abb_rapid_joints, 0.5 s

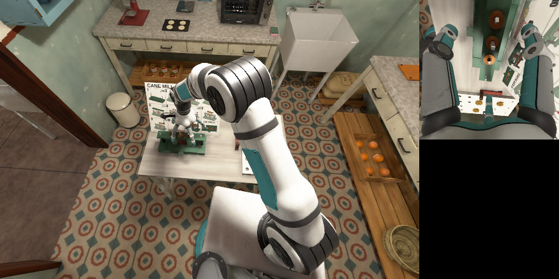R joints -45 46 91 0 43 82, 475 415 158, 0 0 -100, 80 -61 0, 158, tips 0 -89 146, 86 -28 147, 52 73 147, -53 72 147, -86 -28 147. Torso joints 869. Base. Camera 7 204 926, 49 10 -87, 20 -98 0
MoveAbsJ [-44.9,46.0,91.2,0.1,42.8,82.1], vmax, fine, tool0;
g_MoveTo 158.1;
Set_thumb [0.0,-89.4,146.4];
Set_index [86.2,-28.0,146.6];
Set_middle [52.3,72.6,146.7];
Set_ring [-52.8,72.4,146.6];
Set_little [-85.8,-27.8,146.9];
Set_torso [868.8];
Set_base [0.0,0.0,0.0];

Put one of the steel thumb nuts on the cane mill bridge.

MoveAbsJ [-39.1,43.0,97.8,-0.4,39.0,60.6], vmax, fine, tool0;
g_MoveTo 130.8;
Set_thumb [0.0,-72.1,146.6];
Set_index [69.1,-22.7,147.0];
Set_middle [42.3,58.7,147.0];
Set_ring [-42.5,58.4,146.9];
Set_little [-68.8,-22.6,147.3];
Set_base [-0.1,0.1,0.0];
